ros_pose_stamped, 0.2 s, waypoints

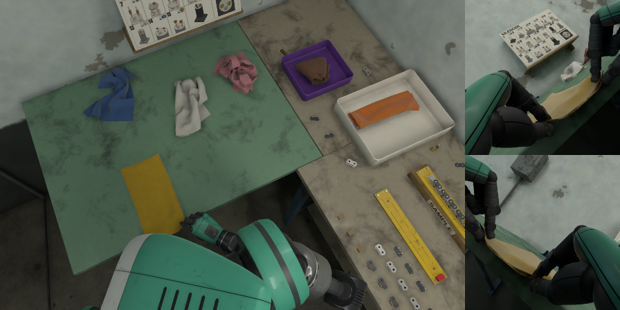R 293 -60 830, 64 44 -62, 51 35 78, 0, tips 15 39 126, 17 53 126, 6 45 63, -10 43 56, -22 42 51. L 295 56 830, 62 -43 -65, -53 37 -76, 0, tips 14 -41 126, 16 -55 127, 6 -44 67, -10 -41 60, -21 -41 54. Base. Camera -14 -92 2042, 35 -17 -92, -45 -89 0
right_pose: {position: {x: 0.2933, y: -0.0596, z: 0.8296}, orientation: {x: 0.418, y: 0.798, z: 0.384, w: 0.202}}
right_gripper: {position: 0.0000}
right_thumb: {thumb_x: 0.0154, thumb_y: 0.0395, thumb_z: 0.1255}
right_index: {index_x: 0.0173, index_y: 0.0534, index_z: 0.1262}
right_middle: {middle_x: 0.0064, middle_y: 0.0449, middle_z: 0.0627}
right_ring: {ring_x: -0.0101, ring_y: 0.0429, ring_z: 0.0558}
right_little: {little_x: -0.0218, little_y: 0.0419, little_z: 0.0509}
left_pose: {position: {x: 0.2946, y: 0.0558, z: 0.8296}, orientation: {x: -0.419, y: 0.805, z: -0.371, w: 0.194}}
left_gripper: {position: 0.0000}
left_thumb: {thumb_x: 0.0136, thumb_y: -0.0409, thumb_z: 0.1257}
left_index: {index_x: 0.0164, index_y: -0.0549, index_z: 0.1266}
left_middle: {middle_x: 0.0062, middle_y: -0.0435, middle_z: 0.0669}
left_ring: {ring_x: -0.0096, ring_y: -0.0412, ring_z: 0.0596}
left_little: {little_x: -0.0214, little_y: -0.0408, little_z: 0.0537}
base: {forward: 0.0000, left: 0.0000, turn_left: 0.000}

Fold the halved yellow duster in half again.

right_pose: {position: {x: 0.2936, y: -0.0588, z: 0.8353}, orientation: {x: 0.419, y: 0.801, z: 0.378, w: 0.200}}
right_gripper: {position: 0.0001}
right_thumb: {thumb_x: 0.0166, thumb_y: 0.0553, thumb_z: 0.1200}
right_index: {index_x: 0.0193, index_y: 0.0371, index_z: 0.1199}
right_middle: {middle_x: 0.0064, middle_y: 0.0449, middle_z: 0.0626}
right_ring: {ring_x: -0.0106, ring_y: 0.0424, ring_z: 0.0561}
right_little: {little_x: -0.0214, little_y: 0.0418, little_z: 0.0509}
left_pose: {position: {x: 0.2953, y: 0.0565, z: 0.8353}, orientation: {x: -0.421, y: 0.807, z: -0.367, w: 0.191}}
left_gripper: {position: 0.0001}
left_thumb: {thumb_x: 0.0155, thumb_y: -0.0509, thumb_z: 0.1228}
left_index: {index_x: 0.0180, index_y: -0.0439, index_z: 0.1236}
left_middle: {middle_x: 0.0062, middle_y: -0.0435, middle_z: 0.0674}
left_ring: {ring_x: -0.0098, ring_y: -0.0412, ring_z: 0.0600}
left_little: {little_x: -0.0211, little_y: -0.0408, little_z: 0.0537}
base: {forward: 0.0000, left: 0.0001, turn_left: 0.000}
